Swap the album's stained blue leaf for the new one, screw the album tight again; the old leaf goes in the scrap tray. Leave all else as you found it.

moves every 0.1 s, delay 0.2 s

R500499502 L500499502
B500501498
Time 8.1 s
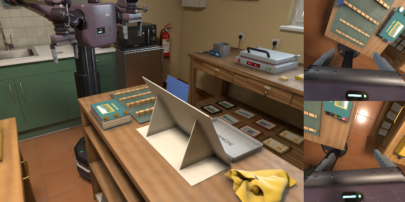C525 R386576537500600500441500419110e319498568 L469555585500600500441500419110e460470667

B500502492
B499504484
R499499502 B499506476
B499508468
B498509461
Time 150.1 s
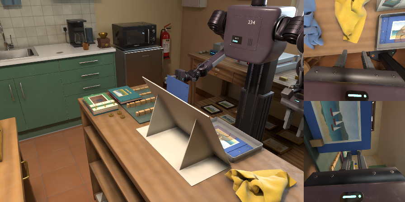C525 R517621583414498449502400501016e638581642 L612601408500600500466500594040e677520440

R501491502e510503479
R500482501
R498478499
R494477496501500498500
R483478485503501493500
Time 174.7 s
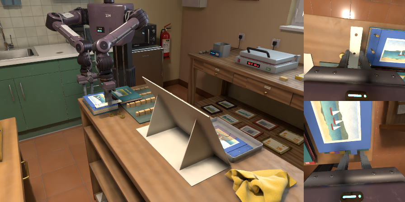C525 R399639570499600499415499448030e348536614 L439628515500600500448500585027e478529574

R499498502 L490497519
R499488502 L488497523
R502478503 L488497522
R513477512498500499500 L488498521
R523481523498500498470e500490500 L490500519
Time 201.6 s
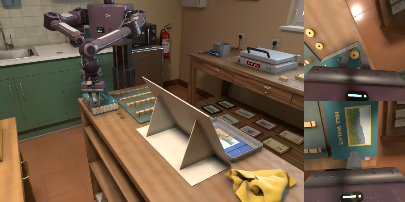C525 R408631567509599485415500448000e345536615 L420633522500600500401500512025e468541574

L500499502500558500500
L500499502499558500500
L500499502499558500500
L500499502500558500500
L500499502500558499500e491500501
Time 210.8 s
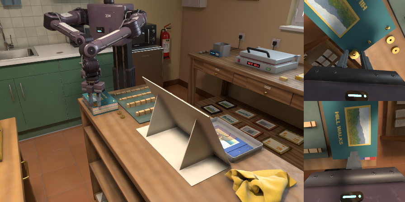C525 R408631567509599485415500448000e345536615 L421633522500600500600500497033e468540574

L500500503499442500500e496500499
L500499502499442500500e496501500
L501498502500442500500e494501501
L500498502500442500500e492502500
L500499502500442500500e493501501
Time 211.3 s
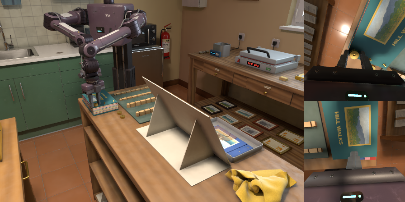C525 R408631567509599485415500448000e344536615 L420633522500600500547500589033e468540574

L500500503500442500500e494501501
L500499502500442500500
L500499502500442500500e494503502
L500499503500442500500e494500500
L500498502500442500500e493500500
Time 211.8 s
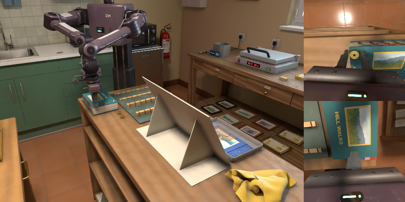C525 R408631567509599485415500448000e344536615 L420633522500600500441500580033e468541574

L500499502500442500487
L499498502500442500500e494507502
L501500503500450500500
L500499502500491500500
L501499503500536500500
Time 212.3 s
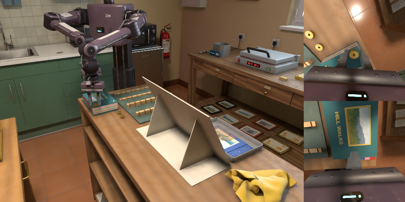C525 R408631567509599485415500448000e344536615 L420633522500600500401500483033e468542575

L500499502499555500500
L500499502500558500500e491490501
L500499502500558500500
L500499502500558500500
L500499502500558500500
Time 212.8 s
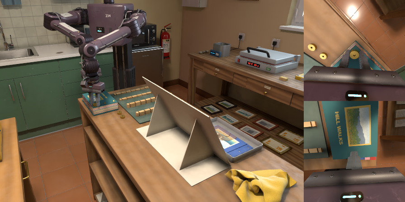C525 R408631567509599485415500448000e344536615 L420633522500600500410500544025e467539574

L500499502499558500500e492488502
L500499502499558500500
L500498502500558499500e490496501
L500498502500558499500
L500499502500558500500e495502500
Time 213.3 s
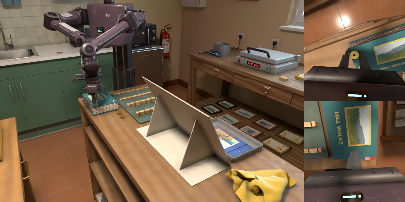C525 R408631567509599485415500448000e344536615 L420633522500600500500500600025e465532575

L500499502500558500500e496505499
L500499502500558500500e496504499
L500499502500558500500e496503499
L500499502500558500500e496505500
L500499502500558500500e497504499
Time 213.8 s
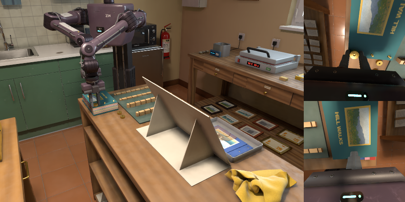C525 R408630566509599485415500448000e344536615 L420633522500600500590500543025e465532575

L500498502500558500500e495502501
L500499502500558500500e495503501
L500499502500558500500
L500499502500558500500e494501501
L500499502500558500500e496505500
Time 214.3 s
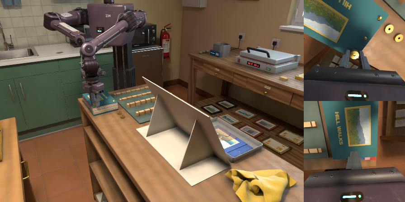C525 R408631567509599485415500448000e344536615 L420634522500600500571500429025e465531575

L500499502500559500500e496505500
L500498502500558500515e495504501
L500498502500558500508
L500499502500554500500
L500498502500533499500
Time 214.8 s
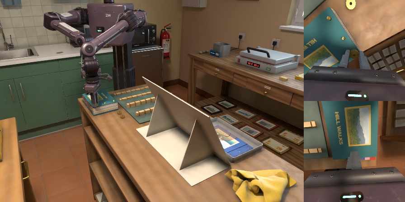C525 R408631567509599485415500448000e345536615 L420634522500600500478500402025e465531575

L499498502500511499500
hold
hold
hold
L501499502500500500500
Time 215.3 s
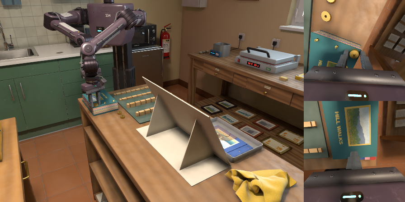C525 R408631567509599485415500448000e345536615 L420633522500600500432500426033e463528575

hold
L500499502
hold
L500499502500496500500
L500499502500475500500
L500499502500453500500
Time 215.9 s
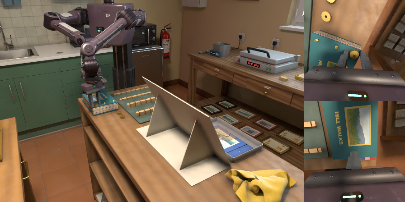C525 R408631567509599485415500448000e345536615 L420633522500600500434500425033e464529575

L500500502500444500500
L500499502499442500500
L500499502499442500500
L501499502500442500500
L500500503500442500500
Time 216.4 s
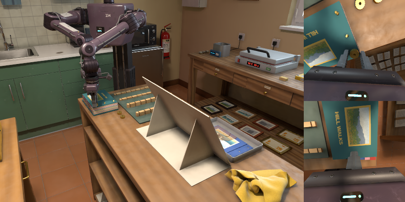C525 R408631567509599485415500448000e345536615 L420633522500600500519500402033e466534575

L500499502500442500500
L500499502500442500500
L500499502500442500500e495507501
L500499503500443500500e495500501
L500498502500443500500e494499501
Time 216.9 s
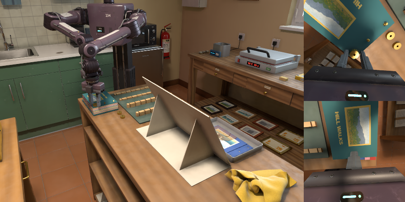C525 R408631567509599485415500448000e344536615 L420634522500600500599500486033e468541574

L500499502500442500500
L499499503500442499500e492503502
L500499503500441499500e493498502
L500498502499442500500e495500500
L500499502500442500500e494504501
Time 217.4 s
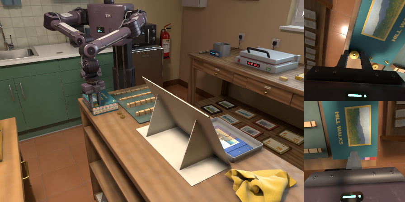C525 R408631567509599485415500448000e345536615 L420633522500600500565500576033e467541575

L500500502500442500500e493503501
L500499502500442500500e494503500
L500498502500442500500e494501501
L500499503500442500500e494500501
R500500502 L500499503500442500500e493501500
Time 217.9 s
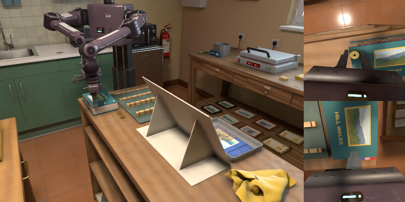C525 R408631567509599485415500448000e344536615 L420633522500600500450500587033e468541574

R500504503 L500499502500442500500e493501501
R500508503 L500499502500442500481
R500508502 L500499502500442500500
R500505501 L501500503500450500500
L500499503500491500500
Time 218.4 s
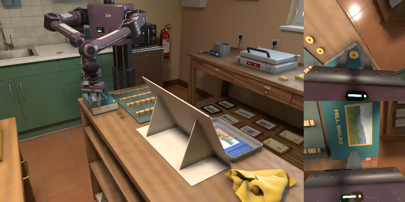C525 R408633567509599485415500448000e345537615 L420633522500600500400500493031e468543575

R500501502 L499499503500534500500e492489500
L500499503500553500500
L500499503500557500500
L500499503500558500500
L500499502500558500500
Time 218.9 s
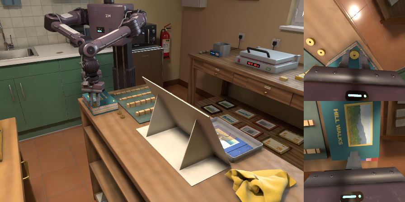C525 R409634567509599485415500448000e345538615 L420633522500600500405500530024e467540574

L500499502500557499500
L500499502500553499500e488489501
L500499502500532500500
L500499502500511500500
hold
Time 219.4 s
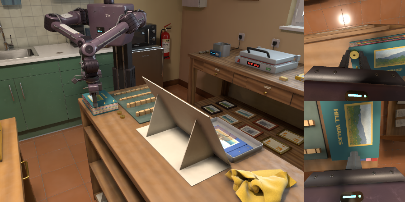C525 R409634567509599485415500448000e345538615 L420634522500600500479500598024e465533575

hold
L501499502500515500500
L501499502500530500500e495502501
L500499502500535500500
L500499502500536500500e495504500
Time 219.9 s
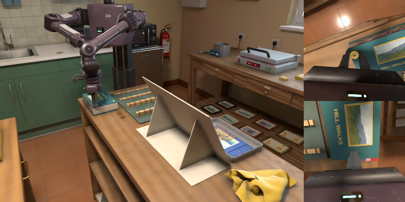C525 R409634567509599485415500448000e345538615 L420634522500600500504500600024e465533575

L500499502500536500500e496507500
L500499502500536500500
L500499502500536500500e495503500
L500499502500536500500
L500499502500536500500e495503500
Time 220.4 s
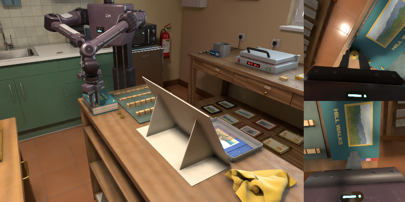C525 R409634567509599485415500448000e345538615 L420634522500600500567500574024e465533575

L500499502500536500500
L500499502500536500500e495503500
L500499502500536500500
L500499502500536500500e495504501
L500499502500536500500e496506500
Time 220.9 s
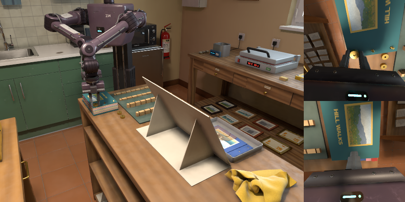C525 R409634567509599485415500448000e345538615 L420634522500600500598500521024e465533575

L500499501500536500500
L500499502500536500500e495504501
L500499502500536500500
L500499502500536500500e495503501
L500499502500536500500
